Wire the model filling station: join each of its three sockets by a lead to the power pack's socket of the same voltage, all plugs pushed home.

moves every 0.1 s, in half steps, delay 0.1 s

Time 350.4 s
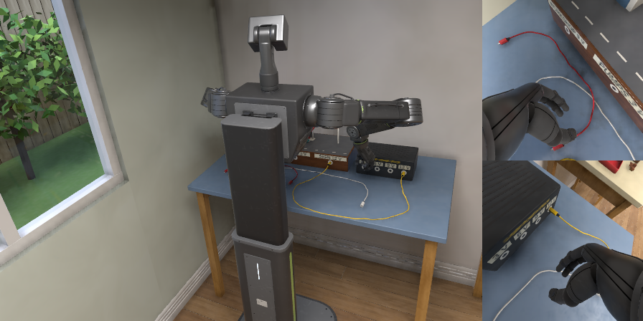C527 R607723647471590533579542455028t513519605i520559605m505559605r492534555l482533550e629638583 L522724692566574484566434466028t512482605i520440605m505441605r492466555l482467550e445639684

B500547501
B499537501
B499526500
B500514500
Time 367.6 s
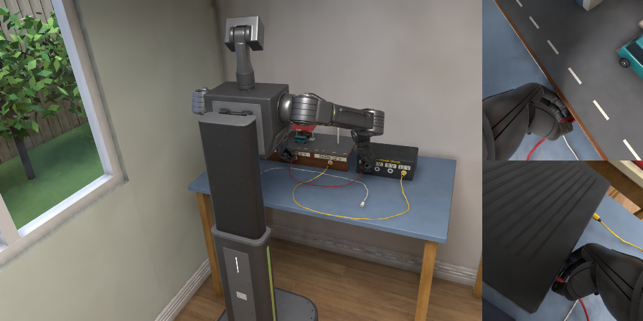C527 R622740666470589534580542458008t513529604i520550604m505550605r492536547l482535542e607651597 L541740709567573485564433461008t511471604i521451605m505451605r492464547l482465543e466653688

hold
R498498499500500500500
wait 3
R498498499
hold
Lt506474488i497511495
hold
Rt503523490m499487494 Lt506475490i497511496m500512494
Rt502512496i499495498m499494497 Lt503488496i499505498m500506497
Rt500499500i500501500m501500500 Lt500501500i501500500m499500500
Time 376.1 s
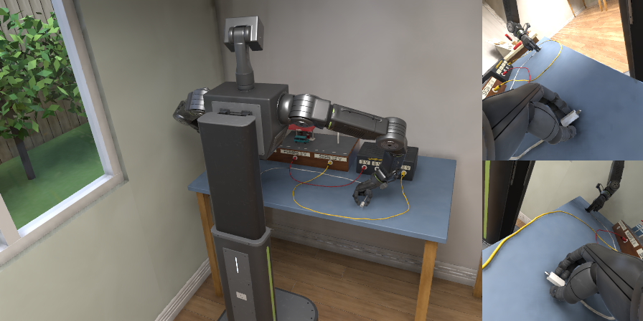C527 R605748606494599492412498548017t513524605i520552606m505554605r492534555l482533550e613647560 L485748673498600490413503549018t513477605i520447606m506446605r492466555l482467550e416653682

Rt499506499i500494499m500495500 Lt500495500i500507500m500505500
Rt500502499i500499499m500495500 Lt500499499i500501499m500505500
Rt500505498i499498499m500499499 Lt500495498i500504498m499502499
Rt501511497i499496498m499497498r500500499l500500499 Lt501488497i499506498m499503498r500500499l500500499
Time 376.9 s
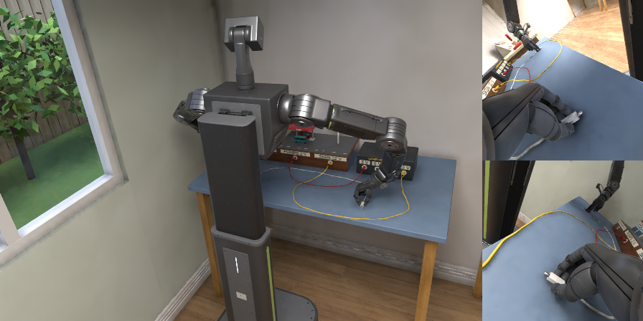C527 R605748606493599492412498548009t513527604i520549606m505550605r492534553l482533548e613647560 L485748673498600490413503549009t512473605i520452606m505451605r492466553l482467548e416653682

R500482500500504500500i498488496m500490496r500500498 L500482500500494500500r500500498e498484507
R502466501499512498500t503521491i498488495r500500498l500500498 L501466504501488502500r500500498l500500498
R505450503498520494500t503522491r500500498l500500498 L500450508503480505500r500500498l500500498
R510434508493534487500 L500434515506466515500
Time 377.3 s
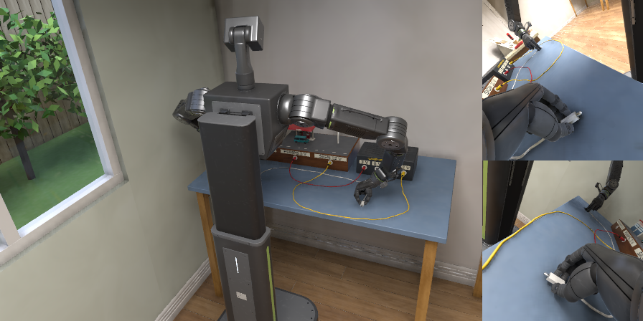C527 R605746607494599492414499551008t513527604i520548605m506549605r492534550l483534545e614644557 L485746673497600490411502545008t512473605i519452606m505451605r492466551l483467545e415649683

R511420511487546481500r499501498l500500498 L503420518509452525500r500500498l500499498e492422523
R515406519480562478500 L506406523506438531500
R519398524477574477500 L509398527505426536500
R520394528476582479500 L511394532503416536500r499499499l500499499
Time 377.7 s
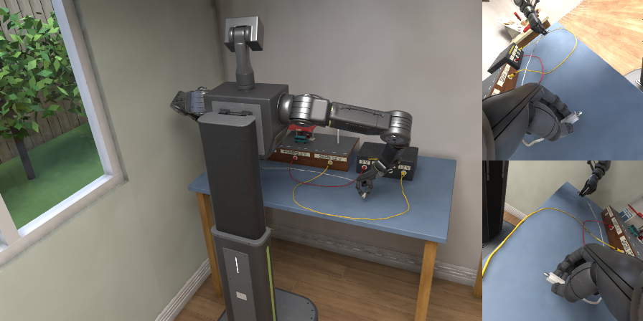C527 R608734608501599485429511569008t513528604i520548605m506549605r491534548l482534543e614634549 L485734676487599492403489523008t512473605i519452606m505452605r492466548l482466543e413638686

R519396532475586484500m498490495r500501499l500501500 L513394534503410534500
R518402537476590488500 L516402535498408532500
R517412539477592492500 L521414534496406530500
R516432543478592495500 L524436535491406527500r500499499
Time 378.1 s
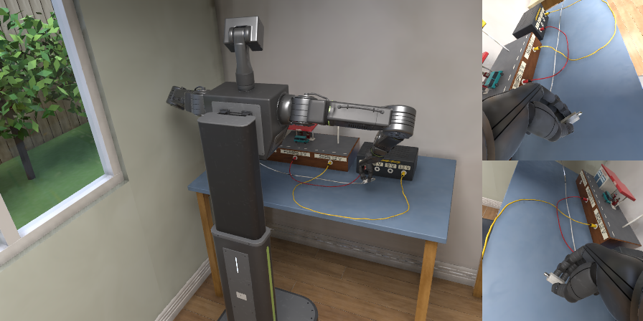C527 R611719612500596472466526590008t512528604i520548605m504549605r491535547l482534543e613629544 L487718681474595483406471479008t512473605i519453606m505451605r491465548l482465543e411634685

R514454546481592497500 L528456534490408523500e537488521
R514474546485594500500 L530476536490408517500
R516486545490594501500 L530488536491408513500
R518494543494594502500e511500534 L526496537492408508500
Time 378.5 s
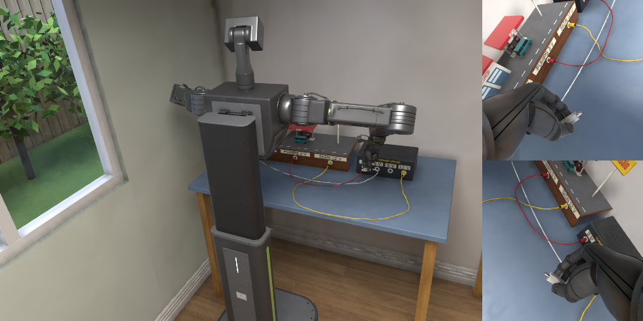C527 R612711619485593465511536593008t512528604i520548605m504549605r491535547l482534543e614628547 L491711686476591466430459441008t512473605i519453606m505451605r491465547l482465542e416633688

R521498540498594501500e509502533 L520498538495406503500
R526498535501594498500 L513498540499406502500
R535496530505594495500 L507498542502406499500e512502505
R542496524508594492500 L497498544506406500500e509502504
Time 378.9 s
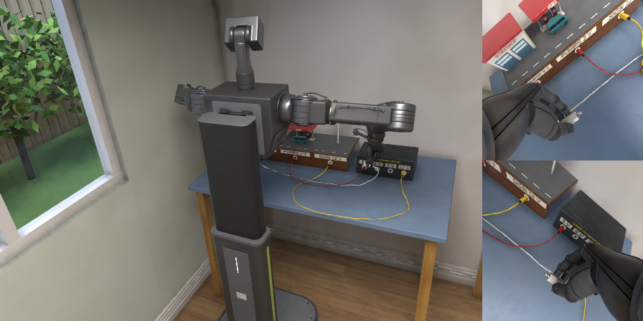C527 R615711625470592475553538576008t512528604i520548605m504549605r491535547l482534543e615629551 L495711691493589455467455417008t512473605i519453606m505451605r491465547l482465542e419634689

R549498522509594487500 L489500546508406500500e507502502
R555504519510594483500 L482504550513406501500e509506502
R556514516509594481500 L478514549515406502500e513512503
R553532513507594480500 L476534550516406504500e527514507
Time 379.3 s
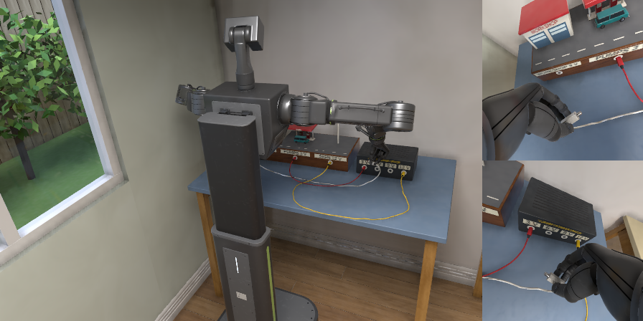C527 R623711630468595494585531543008t512528604i520548605m504549605r491535547l482534543e616630554 L494711699514591460511459410008t512473605i519453606m505451605r491465547l482465542e420635690

R550552508505594478500 L477554545514406507500e543512514
R549572506502594485500 L478574543507408502500e544522511
R549588504500590494500 L478588541499410498500e541536506
R544596503502584501500 L481596538494418493500e535548499
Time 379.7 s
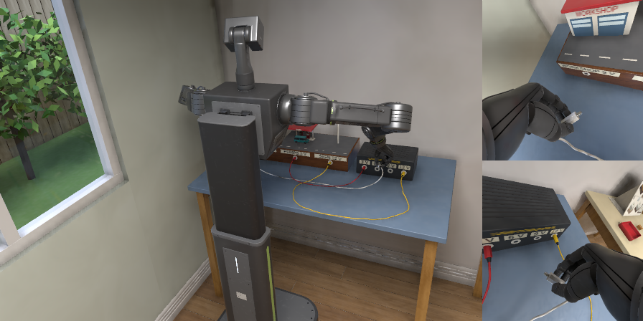C527 R631719632478597510597523498008t512528604i520548605m504549605r491535547l482534543e617635563 L492720706528593476553464423008t512473605i519453606m505452605r491465547l482465542e425638691

R538596504501574504500 L484596533494426491500
R529588507503558503500 L489588528494442493500
R520576507503542503500 L494576522497456495500
R512556507501528502500 L498556515497472497500
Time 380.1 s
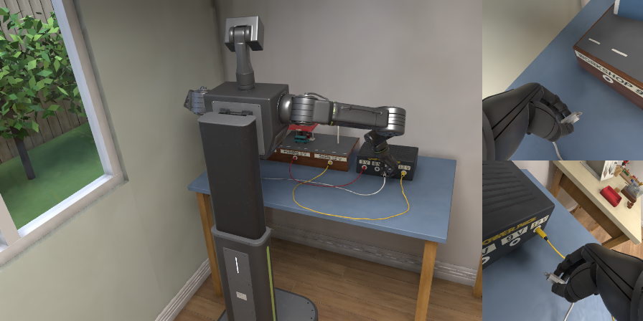C527 R637734633481596518589525463008t512528604i520548605m504549605r491535547l482534543e615643573 L490734712539591485576459450008t512473605i519453606m505452605r491465547l482465542e430646690

R507536504 L498536509
R503518503500508500500t504521492m500490494r500501499l500501499 Lt502477490i499512495r500499500
hold
hold
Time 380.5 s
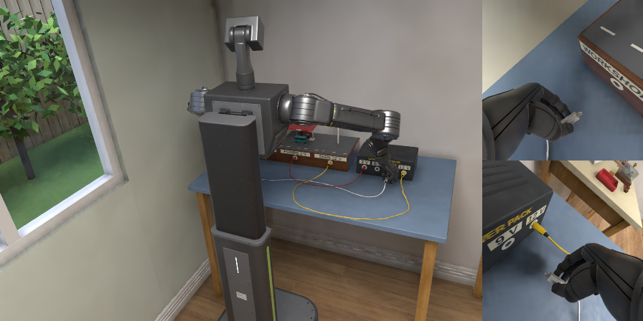C527 R639739634482596520585526455008t512528604i520548605m504549605r491536547l482535543e614646576 L490740714541590487580458457008t512473605i519453606m505451605r492464547l482465542e432648690

L500500500502500499500
hold
Lt503484495i498508497m500508497
R501498502 L501498502500498500500
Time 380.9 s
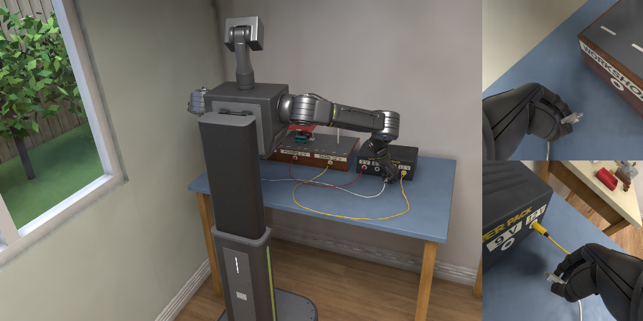C527 R639740634482596521585526454008t513527604i520548605m504548604r492536547l482535542e614646577 L490740714541590488580458457008t511472604i521453605m505451605r492464547l482465542e432649690

R509498520498502501500i497488495m500492496 L508498516496494501500
R521498540 L518498537495488503500m500508496
R532498558496504501500 L526500553491484504500
R534498566497504503500 L529500563491482504500
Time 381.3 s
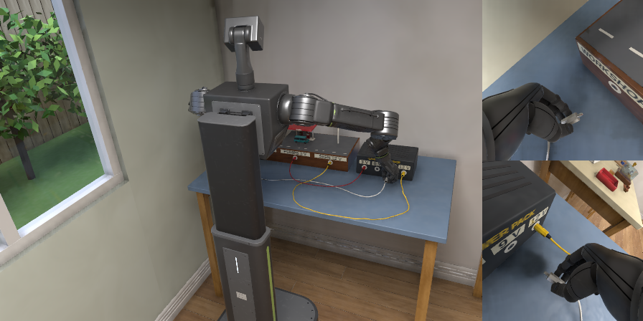C527 R640740637482596520585526454008t513527604i519548605m504548604r492536547l482535542e613647579 L492740716541590488581458460009t511473604i520453605m505451605r492464547l482465542e434649690

R530498560 L527498557493486504500t504481493i498510496m499509496
R524496552498502501500t502521492 L522498546t504478492i497511496m499510495
R517496535 L516496531t504476491i497512495m499511495
R512496524 L512496522
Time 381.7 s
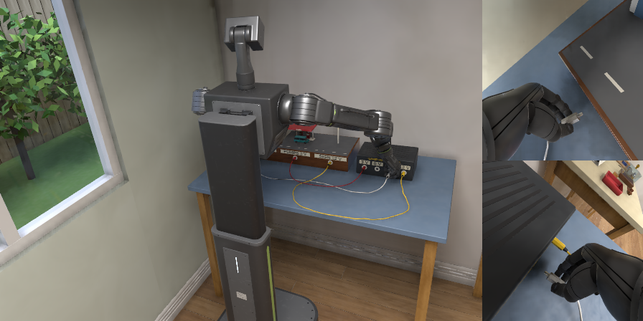C527 R645740646481596519584526452008t513527604i519548605m504548604r492536547l482535542e610650589 L496740725540591487585458468008t511473604i521453606m505451605r492464547l482465542e443651690

R508498516 L508498514t504480493i497511496m500509496
R506498513 L506498513t504484494i497509496m500508496
R505498511 L506498513i497510496
R504498509t501521492 L505498511m500506498
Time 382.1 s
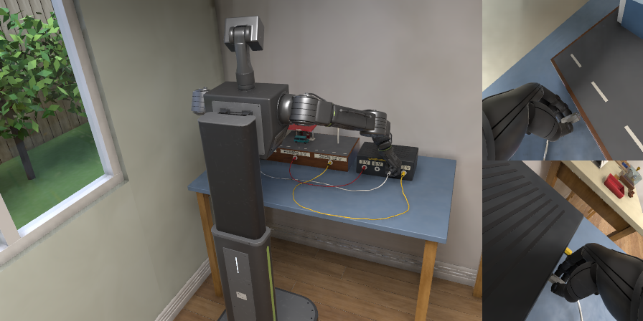C527 R648740650481596518584526452008t513527604i519548605m504548604r492536547l482535542e607652595 L498740728540591487585458468007t512472604i520452606m505452604r492464547l482465542e446652690

Lm500505498
R501498504 L501498504
Lt504482494i498512495m500507496
Lt504480493i498513495m500508496
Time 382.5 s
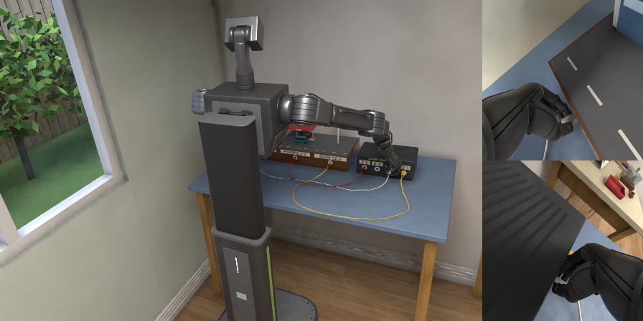C527 R648740651481596518584525451008t511528604i519548605m504549604r492536547l482535542e607652596 L498740729540591487585458468008t512472604i520452606m505452605r492464547l482465542e447652690

Lt504478491i497514494m500510495
Lm499510495
L500498500
L496498493
